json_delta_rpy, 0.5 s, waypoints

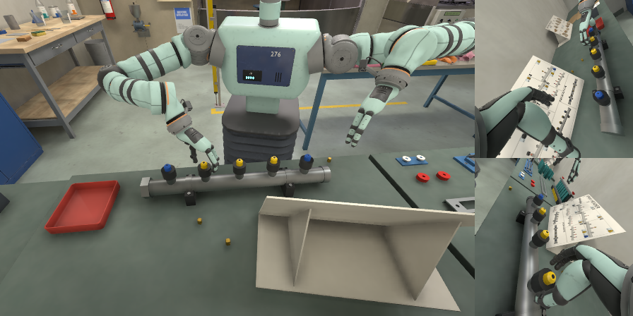R 441 -125 124, 0 0 -100, 38 92 0, 53, tips 13 7 105, 20 72 106, 5 72 105. L 369 261 231, 0 0 -100, -87 50 0, 81, tips 13 10 103, 20 -89 104, 5 -89 105. Base. Camera 860 45 528, -75 -13 -65, -18 98 0

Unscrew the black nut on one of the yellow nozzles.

{"right": {"position": {"x": -0.6, "y": -0.2, "z": -17.0}, "rotation": {"roll": 0.0, "pitch": -0.2, "yaw": -0.1}, "grip": 0.58, "thumb": {"thumb_x": 0.0, "thumb_y": 1.9, "thumb_z": -0.2}, "index": {"index_x": 0.0, "index_y": -2.1, "index_z": -0.3}, "middle": {"middle_x": 0.0, "middle_y": -1.6, "middle_z": -0.5}}, "left": {"position": {"x": -0.6, "y": -0.1, "z": 0.1}, "index": {"index_x": 0.1, "index_y": -0.1, "index_z": 0.0}, "middle": {"middle_x": 0.1, "middle_y": 0.0, "middle_z": 0.0}}}
